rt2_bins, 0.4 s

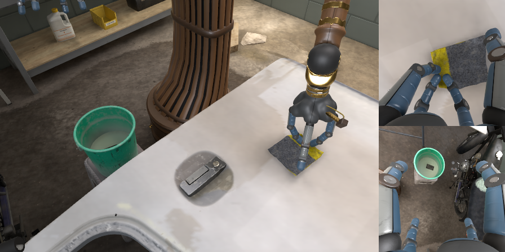R 637 35 1153, 29 38 -88, 76 -65 -3, 195, tips 0 -110 179, 109 0 179, 0 109 179, -109 0 179. L 267 909 873, 9 18 -98, 91 38 15, 122, tips 0 126 172, 16 0 179, 0 -16 178, -16 0 179. Camera 908 1099 1599, -42 -52 -75, -75 66 -4

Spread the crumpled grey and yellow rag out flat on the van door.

0 128 128 128 128 128 128 0 128 128 128 128 128 128 128 128 128 128 128 128 150 138 148 138 125 118 90 128 129 127 128 128 128 128 128 128 128 128 128
